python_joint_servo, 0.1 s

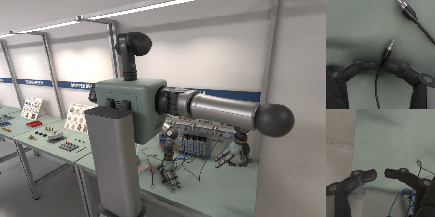R joints 84 112 -99 135 -73 -9 1, 253 -469 220, 8 3 -100, -35 94 0, 11, tips 0 -15 128, 23 103 129, 0 14 130, -23 103 129. L joints 60 -4 -115 92 -69 -17 76, 218 -65 7, -23 3 -97, 34 94 -5, 9, tips 0 14 128, 23 -96 135, 0 -12 130, -23 -94 136. Torso joints 923. Base. Camera -587 -534 793, 83 47 -31, 48 -87 -5
right.servo_j([1.467, 1.954, -1.730, 2.364, -1.278, -0.160, 0.021])
right.gripper.move(0.011)
right.move_thumb(0.000, -0.015, 0.128)
right.move_index(0.023, 0.103, 0.129)
right.move_middle(0.000, 0.014, 0.130)
right.move_ring(-0.023, 0.103, 0.129)
left.servo_j([1.052, -0.070, -2.000, 1.601, -1.199, -0.295, 1.334])
left.gripper.move(0.009)
left.move_thumb(0.000, 0.014, 0.128)
left.move_index(0.023, -0.096, 0.135)
left.move_middle(0.000, -0.012, 0.130)
left.move_ring(-0.023, -0.094, 0.136)
torso.move(0.923)
base.move(0.000, 0.000, 0.000)

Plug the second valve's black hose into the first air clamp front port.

right.servo_j([1.467, 1.954, -1.729, 2.368, -1.280, -0.161, 0.025])
right.move_thumb(0.000, -0.015, 0.129)
right.move_ring(-0.023, 0.102, 0.129)
left.servo_j([1.053, -0.072, -2.001, 1.601, -1.205, -0.294, 1.338])
left.gripper.move(0.012)
left.move_thumb(0.000, 0.015, 0.128)
left.move_index(0.023, -0.103, 0.129)
left.move_middle(0.000, -0.013, 0.130)
left.move_ring(-0.023, -0.103, 0.128)
